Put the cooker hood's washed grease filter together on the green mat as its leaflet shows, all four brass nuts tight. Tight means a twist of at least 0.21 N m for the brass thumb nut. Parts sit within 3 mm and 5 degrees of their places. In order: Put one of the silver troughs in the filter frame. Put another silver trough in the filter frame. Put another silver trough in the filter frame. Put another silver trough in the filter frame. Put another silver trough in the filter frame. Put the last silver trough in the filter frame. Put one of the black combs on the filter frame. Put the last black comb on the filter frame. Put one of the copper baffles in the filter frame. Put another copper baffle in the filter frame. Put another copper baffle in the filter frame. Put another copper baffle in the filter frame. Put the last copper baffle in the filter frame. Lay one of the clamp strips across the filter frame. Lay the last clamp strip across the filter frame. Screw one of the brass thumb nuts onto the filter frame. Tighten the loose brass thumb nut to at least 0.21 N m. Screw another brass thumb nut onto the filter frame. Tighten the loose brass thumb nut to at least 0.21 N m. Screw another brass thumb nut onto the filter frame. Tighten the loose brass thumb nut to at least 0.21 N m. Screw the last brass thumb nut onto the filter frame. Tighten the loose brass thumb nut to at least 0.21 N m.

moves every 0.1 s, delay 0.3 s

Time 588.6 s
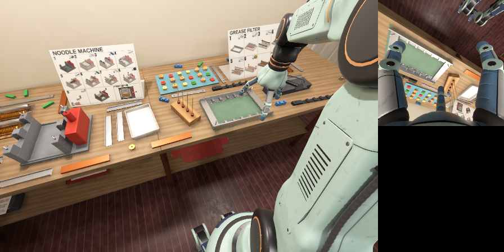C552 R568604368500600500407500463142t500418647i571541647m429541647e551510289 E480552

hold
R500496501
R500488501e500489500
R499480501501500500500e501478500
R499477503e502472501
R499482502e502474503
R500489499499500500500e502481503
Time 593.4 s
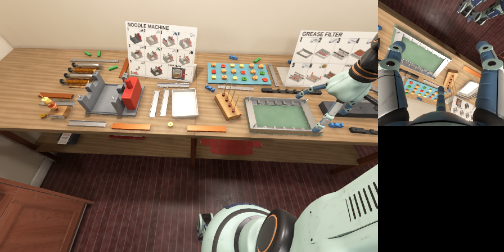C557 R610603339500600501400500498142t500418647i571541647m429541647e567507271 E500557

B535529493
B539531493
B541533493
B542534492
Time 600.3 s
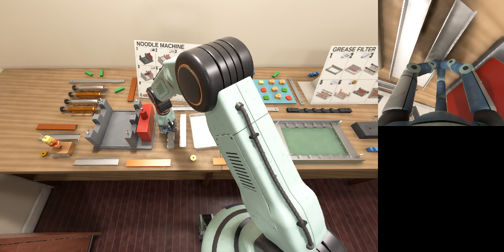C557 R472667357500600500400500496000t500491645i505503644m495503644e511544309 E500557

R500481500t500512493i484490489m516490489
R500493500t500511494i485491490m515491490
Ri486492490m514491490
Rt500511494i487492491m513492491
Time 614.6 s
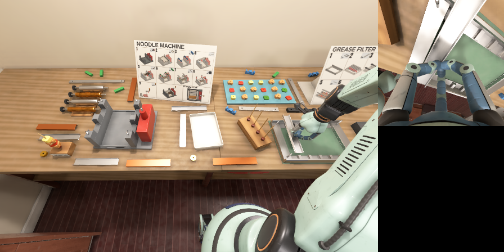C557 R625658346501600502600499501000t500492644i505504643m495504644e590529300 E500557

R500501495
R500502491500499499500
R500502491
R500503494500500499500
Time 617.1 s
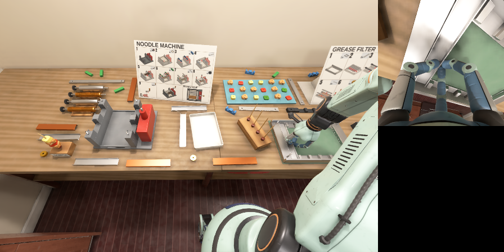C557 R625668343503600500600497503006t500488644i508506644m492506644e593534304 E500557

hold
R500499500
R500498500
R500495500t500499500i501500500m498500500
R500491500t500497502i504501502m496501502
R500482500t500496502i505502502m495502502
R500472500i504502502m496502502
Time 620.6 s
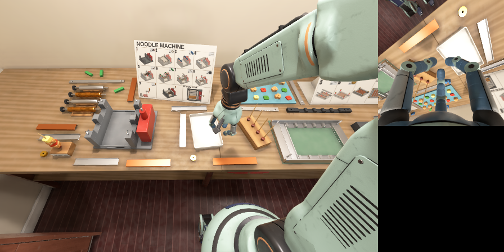C557 R530629337502600500444501583020t500482647i516509647m485509646e549507274 E500557

R449520528500467502500
R449521527500467502500
R452521526501469502500
R459520522501473501500
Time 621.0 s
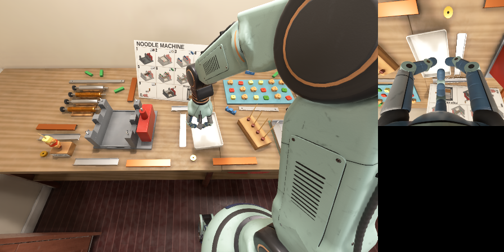C557 R510637346502600499414502551020t500482647i516509647m485509646e537515289 E500557

R475522514501480501500
R491524505500489501500
R499516501500495501500
hold
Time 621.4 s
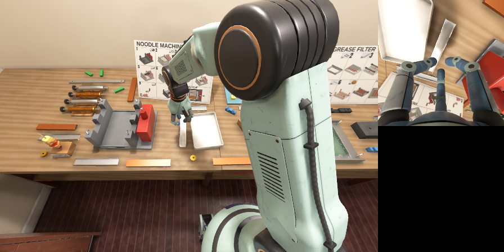C557 R488646357501600499400501504020t500482647i516509647m485509646e525527300 E500557

R500501500
hold
R500503501
R499513505501500500500
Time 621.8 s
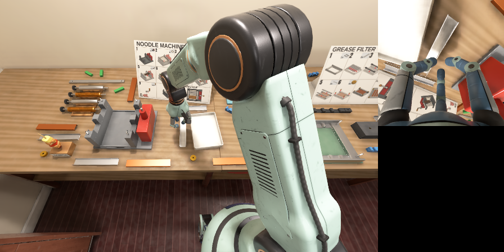C557 R487652357500600499400500497020t500482647i516509647m485509646e522531304 E500557

R499524508501499500500
R499529508
R499529506
R499525503
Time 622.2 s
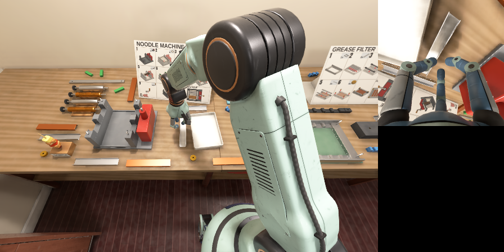C557 R487654358500600500400500497020t500482647i516509647m485509646e522532305 E500557

R499519501
R500514499
R500510499
R500506500
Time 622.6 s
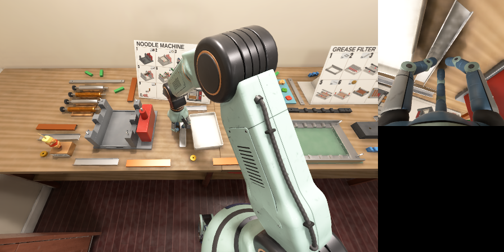C557 R487667361500600500400500496020t500482647i516509647m485509646e519540311 E500557

hold
hold
Rt500502501i495497500m504498500
hold
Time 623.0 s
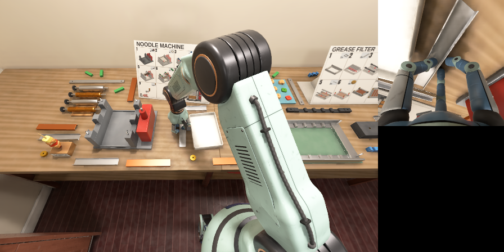C557 R486670361500600500400500496019t500483645i516509647m485509646e517542313 E500557

Rt500503501i495497500m504498500
Rt500503501i497498500m504498500
Rt500503501
Rt500500501i498499499m501499499
Rt500511494i483490489m516491490
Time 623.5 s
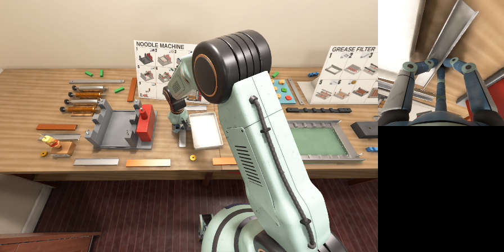C557 R487670361501600501400501496012t500485646i511507647m488507647e517542313 E500557

Rt500521487i471483477m528484478
Rt500522485i471482474m528483475
Rt500520487i473484476m526485477
Ri474484477m525485478
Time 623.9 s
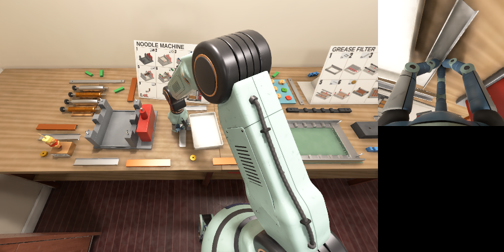C557 R486670361501600501400501496002t500490645i507505645m493505645e517542313 E500557

R500502499
R500499499i473484476m526485477
R500494499
R500488500
R500479500
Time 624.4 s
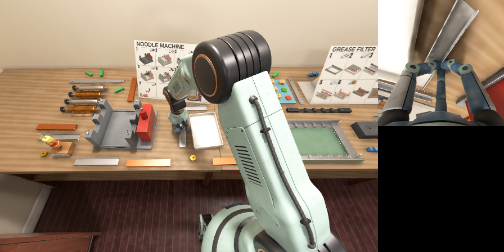C557 R487670361500600500400500496000t500491644i505503644m495503644e518542312 E500557

R500470500
R500467500
R500470500
R500481500
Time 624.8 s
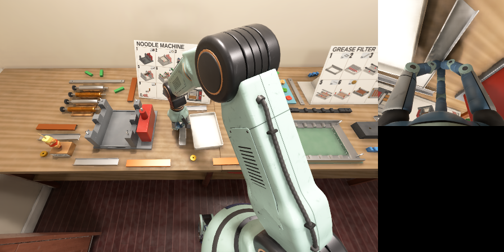C557 R487665361500600500400500496000t500491644i505503644m495503644e519539310 E500557

hold
hold
hold
R513494499
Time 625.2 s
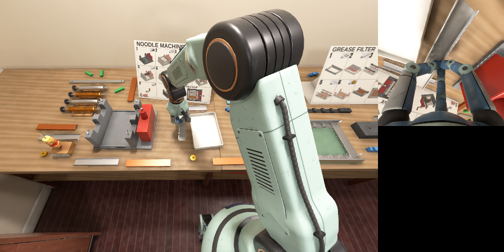C557 R487653361500600500400500496000t500491644i505503644m495503644e522533306 E500557

R527487497
R542480496
R552476495
R556474495
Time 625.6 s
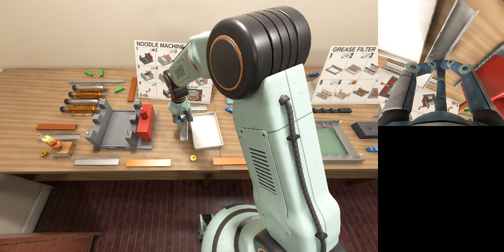C557 R491651361500600500400500496000t500491644i505503644m495503644e523532305 E500557

R556473495
R556473495
R556473495499500500500
R556474495
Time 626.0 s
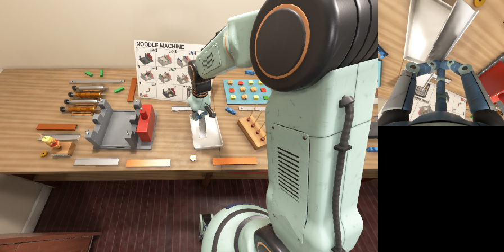C557 R512641359499600501400499496000t500491644i505503644m495503644e535522299 E500557

R556474495m525485478
R556475495
R556476495i474484477
R558478495500500500500
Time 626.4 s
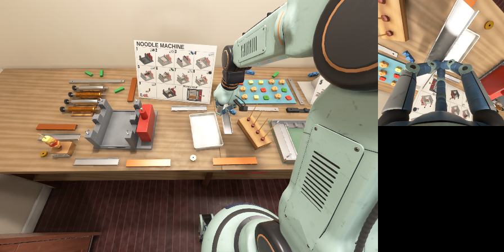C557 R533631358499600500400499496000t500491644i505503644m495503644e547515291 E500557

R560481495
R560486495
R562491495
R562496495
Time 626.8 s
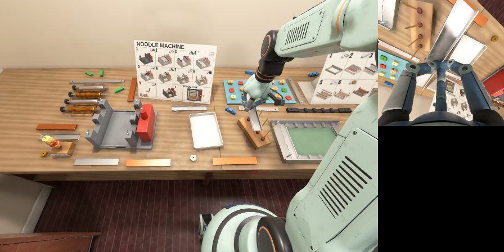C557 R561620356498600501400498496000t500491644i505503644m495503644e556510283 E500557

R562501495
R562506495
R560510496
R561515496
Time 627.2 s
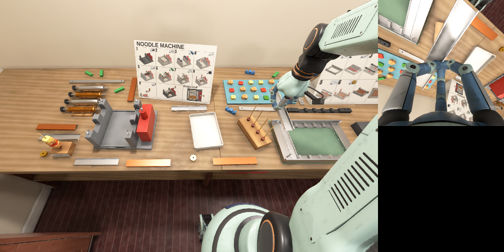C557 R584616355498600501400498496000t500491644i505503644m495503644e564510282 E500557

R559519495500500500500
R559522495
R557523496
R558524495
